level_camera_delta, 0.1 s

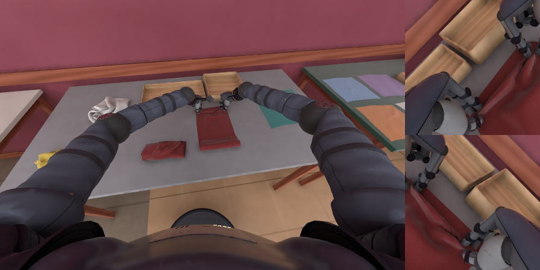R 127 568 609, -6 100 1, -44 -3 90, 3, tips 15 36 125, 24 52 126, 6 55 125, -10 40 66, -21 39 60. L -25 568 588, 6 100 3, -18 4 -98, 2, tips 15 -35 125, 24 -52 126, 7 -52 126, -10 -41 66, -21 -39 60. Base. Head 0 54. Camera 584, 0 81 58, 100 0 0

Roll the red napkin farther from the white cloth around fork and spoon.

R500499500501500500497t500506500i500494498m500496500r500501500l500500500 L499500500500500500498t500493499i499506498m500505500l501500499 B500500500
